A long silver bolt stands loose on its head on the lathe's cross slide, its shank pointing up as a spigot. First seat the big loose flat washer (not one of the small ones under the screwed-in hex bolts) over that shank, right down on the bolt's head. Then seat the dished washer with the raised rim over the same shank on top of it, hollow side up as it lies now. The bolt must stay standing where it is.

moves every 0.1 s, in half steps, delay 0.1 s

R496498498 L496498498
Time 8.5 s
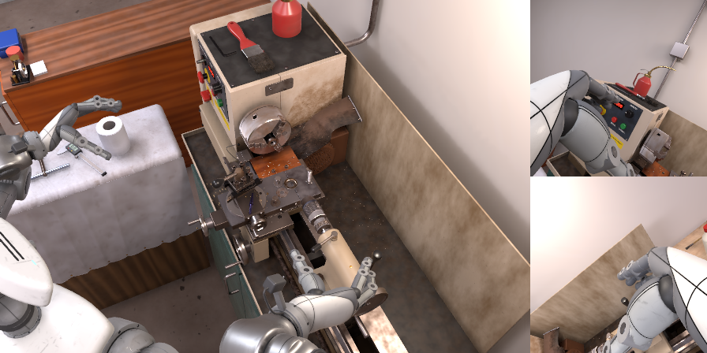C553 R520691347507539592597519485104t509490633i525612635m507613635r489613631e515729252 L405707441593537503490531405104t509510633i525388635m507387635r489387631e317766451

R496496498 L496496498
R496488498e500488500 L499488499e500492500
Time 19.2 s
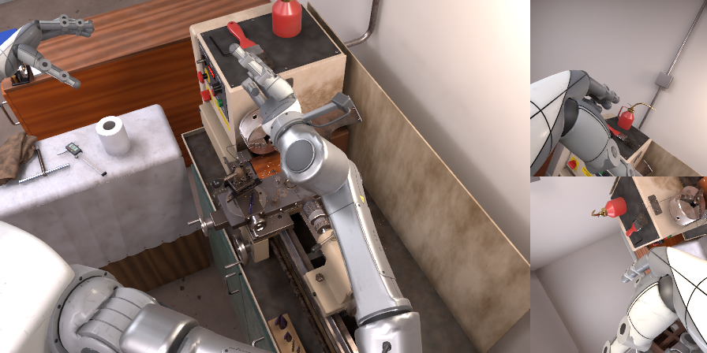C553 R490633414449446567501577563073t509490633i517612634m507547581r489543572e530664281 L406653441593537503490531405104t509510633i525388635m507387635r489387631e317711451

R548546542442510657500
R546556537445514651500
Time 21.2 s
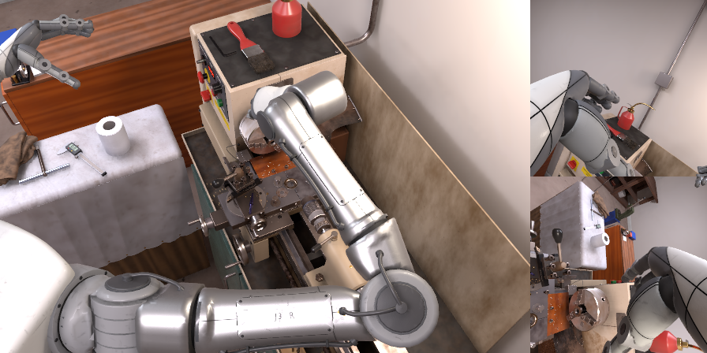C553 R500692427521587545407503537073t509490633i517612634m507547581r489543572e538669317 L405653441593537503490531405104t509510633i525388635m507387635r489387631e317711451

R499516479479494498500
R498510483484496498500
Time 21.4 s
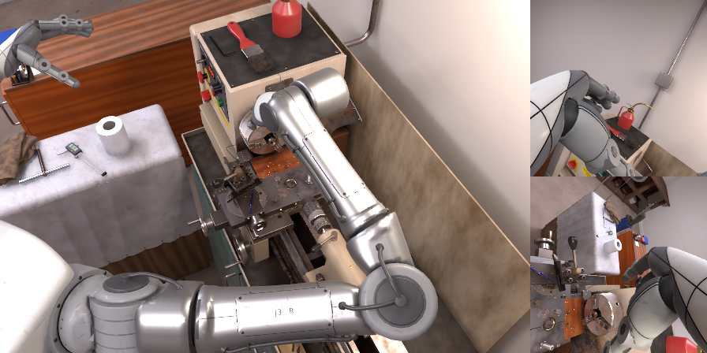C553 R501695424520591537406507533073t509490633i517612634m507547581r489543572e538668319 L405653441593537503490531405104t509510633i525388635m507387635r489387631e317711451

R497504489490498498500
R497500494
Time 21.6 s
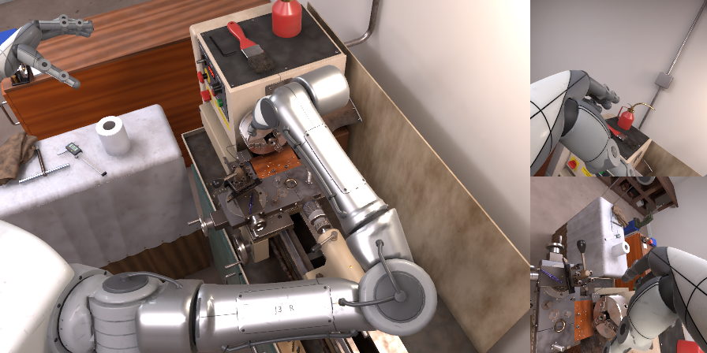C553 R501696422520593532405510531073t509490633i517612634m507547581r489543572e538668320 L405653441593537503490531405104t509510633i525388635m507387635r489387631e317711451

hold
R497498497500500500500
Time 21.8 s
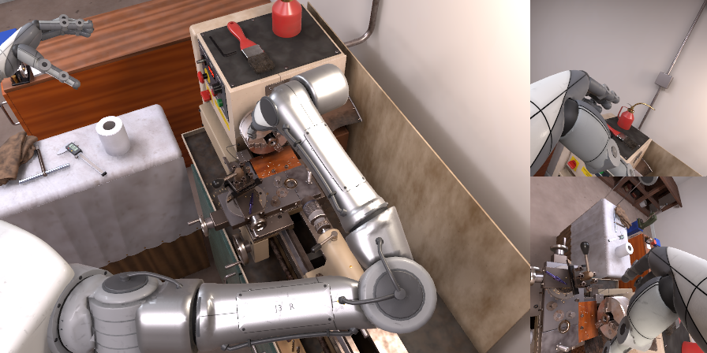C553 R501697421520593530405511530073t509490633i517612634m507547581r489543572e538668321 L405653441593537503490531405104t509510633i525388635m507387635r489387631e317711451

hold
R499498499
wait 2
R494496497
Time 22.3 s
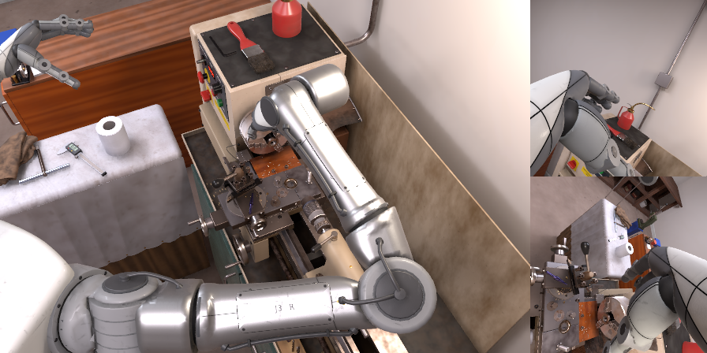C553 R501697421520593530405511530073t509490633i517612634m507547581r489543572e538668321 L405653441593537503490531405104t509510633i525388635m507387635r489387631e317711451

hold
hold
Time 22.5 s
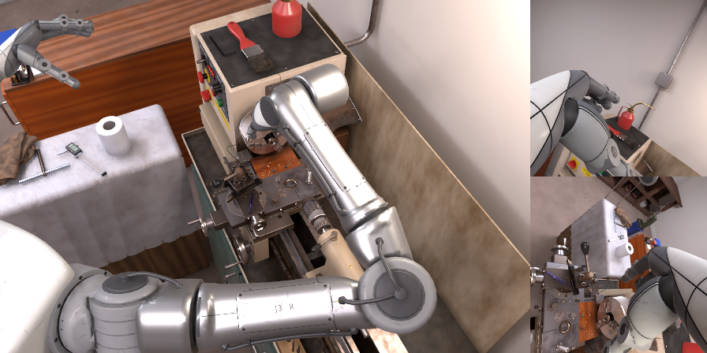C553 R501697421520593530405511530073t509490633i517612634m507547581r489543572e538668321 L405653441593537503490531405104t509510633i525388635m507387635r489387631e317711451

hold
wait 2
R505514511494500503500t501504501i500492502
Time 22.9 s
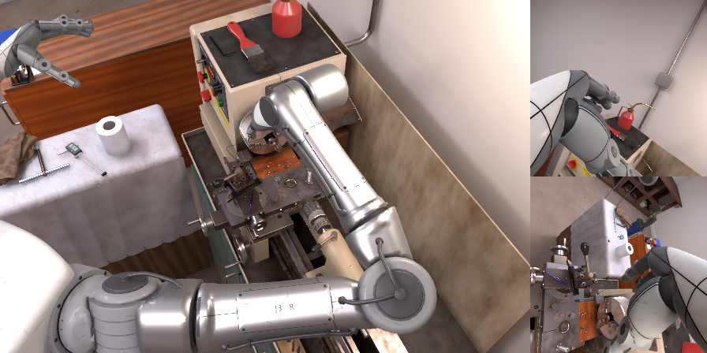C553 R500696421520593530405511530073t509490633i517612634m507547581r489543572e538668320 L405653441593537503490531405104t509510633i525388635m507387635r489387631e317711451

R512530524490500507500t501507501i499489502
R517540533486500508500t501510500i499487501
